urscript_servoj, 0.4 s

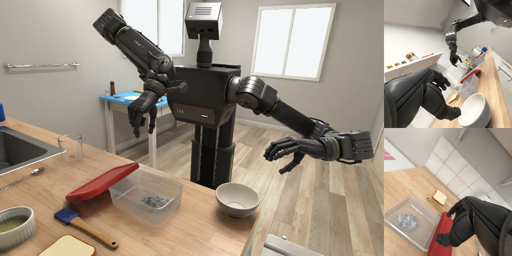R joints 134 12 -116 118 80 -66 107, 452 27 194, 8 0 -100, 100 0 8, 27, tips 12 12 104, 12 67 105, 6 37 62, -8 34 55, -18 32 50. L joints -40 51 56 114 139 -74 -72, 330 371 149, 38 -57 -73, -33 65 -68, 48, tips 13 -9 104, 18 -70 105, 3 -70 105, -11 -70 102, -23 -72 92. Torso joints 730. Camera 908 433 421, -83 -46 -33, -50 87 4
servoj([2.3473, 0.2174, -2.0174, 2.0552, 1.4044, -1.1566, 1.8600]) # right
rq_move(169) # right
set_thumb([0.012, 0.012, 0.104]) # right
set_index([0.012, 0.067, 0.105]) # right
set_middle([0.006, 0.037, 0.062]) # right
set_ring([-0.008, 0.034, 0.055]) # right
set_little([-0.018, 0.032, 0.050]) # right
servoj([-0.7059, 0.8871, 0.9725, 1.9836, 2.4323, -1.2920, -1.2498]) # left
rq_move(102) # left
set_thumb([0.013, -0.009, 0.104]) # left
set_index([0.018, -0.070, 0.105]) # left
set_middle([0.003, -0.070, 0.105]) # left
set_ring([-0.011, -0.070, 0.102]) # left
set_little([-0.023, -0.072, 0.092]) # left
set_torso([0.730])

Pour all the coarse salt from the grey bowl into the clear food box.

halt
